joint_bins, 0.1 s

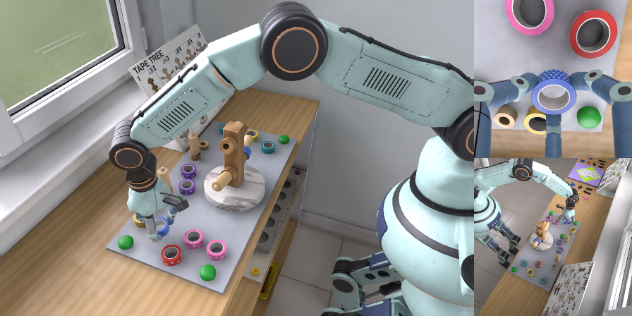R joints -25 53 69 -8 54 -28, 538 245 53, -3 -7 -100, 54 84 -8, 38, tips 0 -26 145, 24 14 145, -23 14 146. Torso joints 255. Base. Camera 147 674 708, 31 -71 -63, -92 -40 -1

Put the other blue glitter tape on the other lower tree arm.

124 131 120 118 144 130 41 128 128 128 128 128 128 128 128 128 128 128 128 128
